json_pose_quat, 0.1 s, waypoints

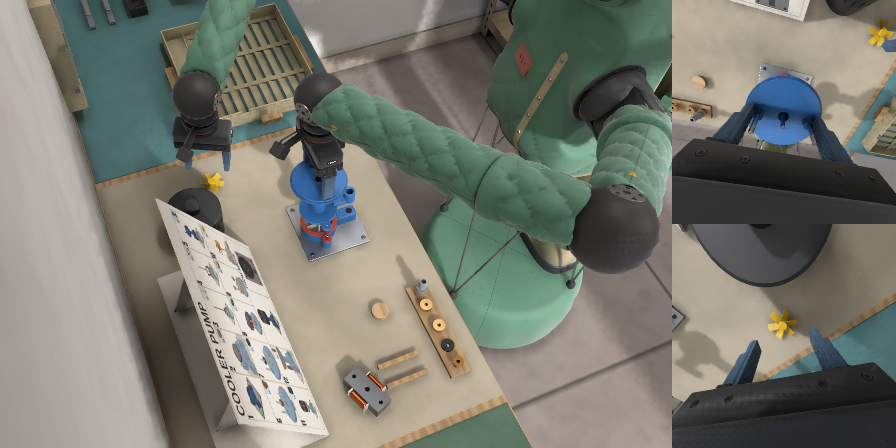R 871 -56 74, 0 0 -100, 92 -38 0, 68. L 694 125 195, 0 0 -100, 5 -100 0, 81. Base. Camera 987 878 1306, -22 -49 -85, -94 34 5
{"right": {"position": [0.871, -0.056, 0.074], "rotation": [0.003, 0.832, 0.555, 0.000], "gripper": 0.068}, "left": {"position": [0.694, 0.125, 0.195], "rotation": [0.001, -1.000, -0.027, 0.002], "gripper": 0.081}, "base": [0.000, 0.000, 0.000]}

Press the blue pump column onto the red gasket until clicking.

{"left": {"position": [0.693, 0.126, 0.171], "rotation": [0.002, -1.000, -0.023, 0.002], "gripper": 0.071}}
